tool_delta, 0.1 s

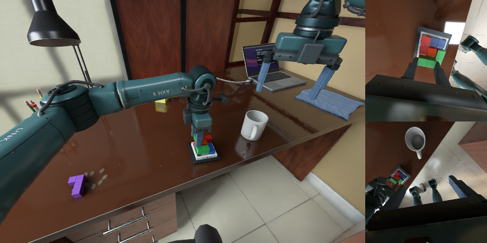R 257 179 352, 0 100 -1, 95 0 -32, 110. L 47 374 379, -1 100 0, 19 0 -98, 40. Base. Camera 443, 0 62 78, 100 0 0

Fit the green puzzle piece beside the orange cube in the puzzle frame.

R500500500 L501499505500500500462 B500500500
